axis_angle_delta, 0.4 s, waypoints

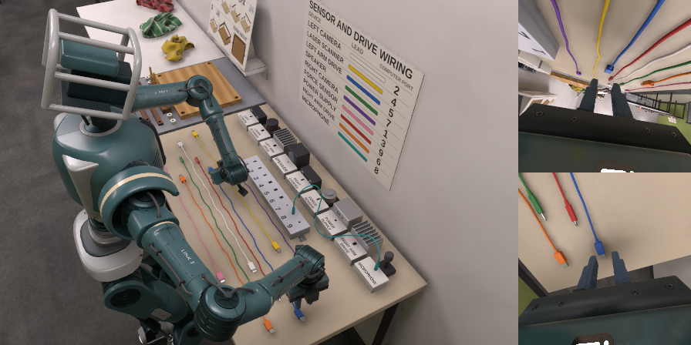R 376 -442 71, 3 3 -100, 100 -10 2, 25. L 381 159 63, 1 81 -59, -99 -5 -9, 25. Base. Camera -13 -936 1167, 33 64 -70, 89 -46 0

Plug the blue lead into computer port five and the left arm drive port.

right position: -0.9 -0.7 -2.9; rotation: -0.41 0.42 0.81 6.3
left position: -0.7 3.2 -1.8; rotation: 0.65 0.60 -0.47 7.9
base: 0.0 0.0 0.0
